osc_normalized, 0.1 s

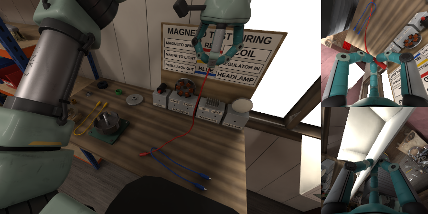R 389 -524 322, 0 0 -100, -100 2 0, 0, tips 0 -11 146, 4 2 146, -5 2 145. L 444 37 363, -1 0 -100, 46 89 -1, 10, tips 0 13 132, 11 -6 131, -10 -8 132. Base. Head 23 42. Camera 103 29 507, 69 29 -67, 38 -92 0

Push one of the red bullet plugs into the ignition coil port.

[0.000, 0.000, 0.000, 0.000, 0.000, 0.000, 0.52, 0.000, 0.000, 0.000, 0.000, 0.000, 0.000, 0.000, 0.000, 0.000, 0.066, 0.001, 0.053, 0.002, 0.002, -0.005, 0.91, 0.000, 0.000, 0.000, 0.000, 0.000, 0.000, 0.000, 0.000, 0.000, 0.000, 0.000, 0.000, 0.000, 0.000]
